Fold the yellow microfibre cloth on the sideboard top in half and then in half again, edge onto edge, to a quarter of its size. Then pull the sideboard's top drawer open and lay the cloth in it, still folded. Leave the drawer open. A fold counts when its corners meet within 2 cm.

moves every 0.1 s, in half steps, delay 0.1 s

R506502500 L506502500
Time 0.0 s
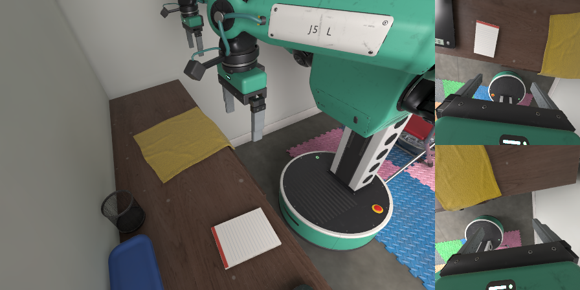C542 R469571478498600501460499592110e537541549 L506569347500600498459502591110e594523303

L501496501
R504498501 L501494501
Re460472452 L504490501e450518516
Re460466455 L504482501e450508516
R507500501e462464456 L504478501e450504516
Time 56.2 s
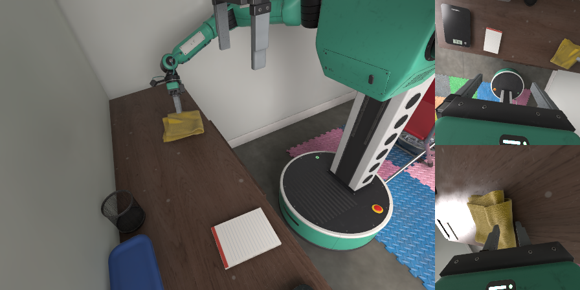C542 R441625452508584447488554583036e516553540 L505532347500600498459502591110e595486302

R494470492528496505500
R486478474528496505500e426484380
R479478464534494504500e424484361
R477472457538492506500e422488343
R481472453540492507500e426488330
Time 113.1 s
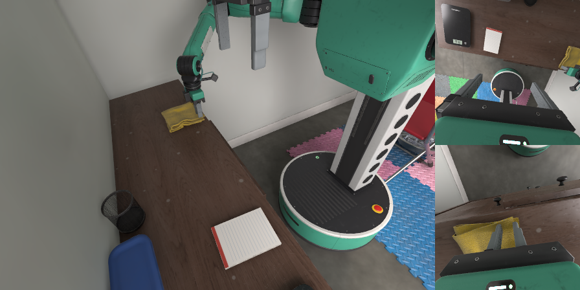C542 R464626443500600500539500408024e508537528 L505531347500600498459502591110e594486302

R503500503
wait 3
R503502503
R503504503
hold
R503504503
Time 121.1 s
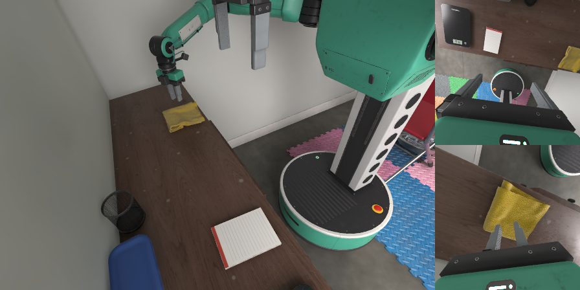C542 R442609453500600499582500443028e509534529 L505531347500600498459502591110e595486302

hold
hold
R512500492
hold
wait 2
R514522491501498499528
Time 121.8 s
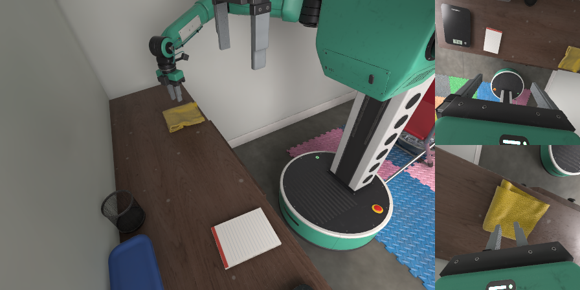C542 R442609452500600499582500443028e508534528 L505531347500600498459502591110e595486302

R516546485
R519568482 L503500500
R518572484
R515560490e461538418
R514540494
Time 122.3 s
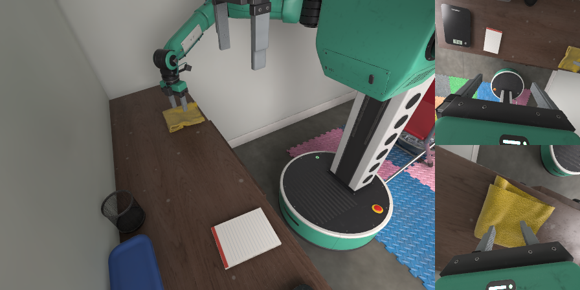C542 R443621450500600500582500443056e506539525 L505532347500600498459502591110e595486302

R511518497
hold
hold
hold
R513502495
R513504495
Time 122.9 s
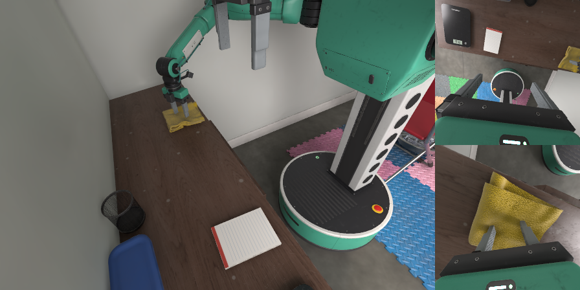C542 R443627450500600500582500443056e506540524 L505531346500600498459502591110e595486302

hold
R514504497
R514506497
hold
hold
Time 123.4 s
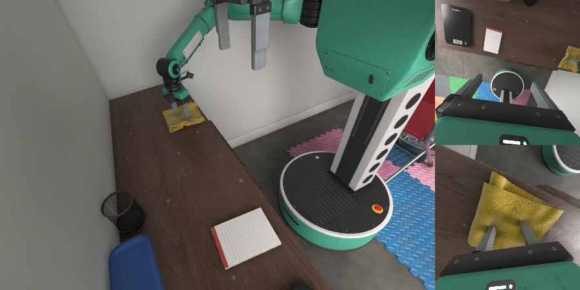C542 R443628449500600500582500443056e506540524 L506531347500600498459502591110e595486302

hold
hold
R513504495
hold
R514506497
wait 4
R513506498
hold
hold
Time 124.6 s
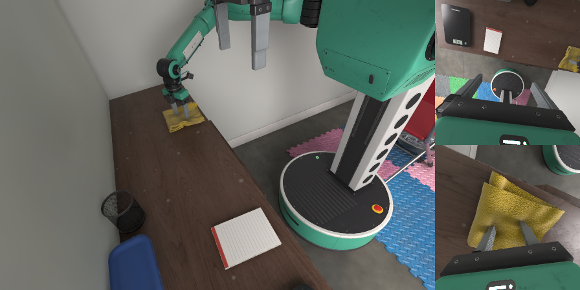C542 R443628449500600500582500443056e505540524 L506531347500600498459502591110e595486302

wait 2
R514506497501492499500
R518504498501484499500
R520504499500476500500
R523506502500468500500
R526506502501464499500
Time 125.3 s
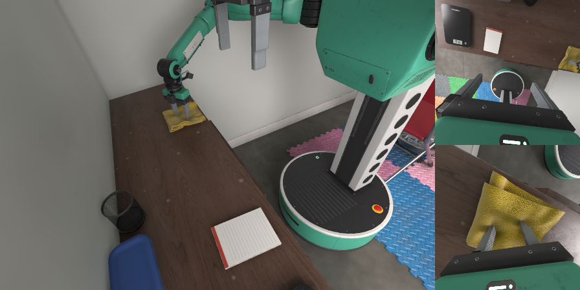C542 R444628449500600500587500450056e506540524 L506532347500600498459502591110e594486302

R524504500501464499500
R524504500501464499500
R523506502501462499500
R523504502501462499500
R523504502501464499500
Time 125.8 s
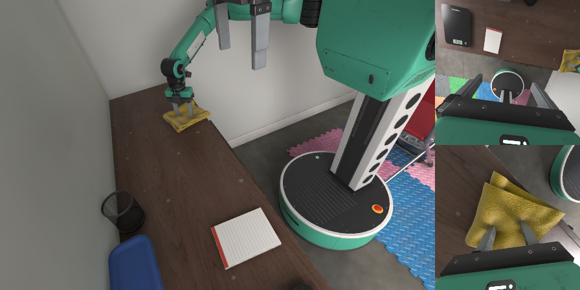C542 R447628450500600500598500479056e507541526 L506531347500600498459502591110e595486302

R521504503501464499500
R520504505501464499500
R520504505500464500500
R519506504501464501500
R519506504503464500500
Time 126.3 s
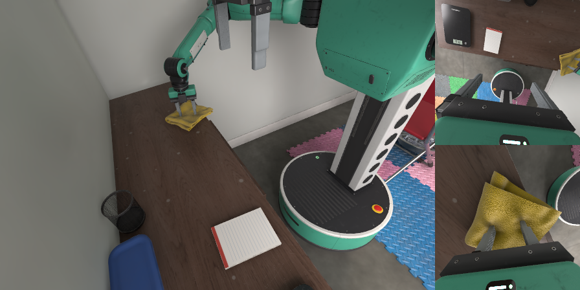C542 R450628451500600499599500511056e508542529 L506531346500600498459502591110e595486302

R520504502501464499500
R519504504501464499500
R517506505501464499500
R516506506501468499500
R514504505500474500500
